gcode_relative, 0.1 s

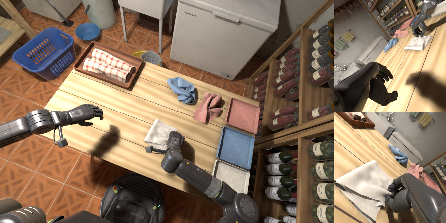R 453 -80 16, 7 0 -100, 100 6 7, 4, tips 16 40 121, 21 59 124, 4 60 124, -12 59 122, -28 60 109. L 390 291 113, 15 -9 -98, -81 56 -18, 36, tips 15 -21 124, 21 -72 125, 4 -73 125, -12 -73 121, -27 -75 109. Base. Camera 251 -48 858, 39 5 -92, 34 -93 9

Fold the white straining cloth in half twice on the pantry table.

T1 G91 G1 X0.9 Y1.0 Z0.8 A-0.1 B0.3 C0.0 S0.0
T1 M100 (index) 0.2 -0.9 -0.3
T1 M100 (ring) 0.0 -1.0 0.0
T2 G91 G1 X0.0 Y0.0 Z0.0 A0.0 B0.0 C0.0 S36.4
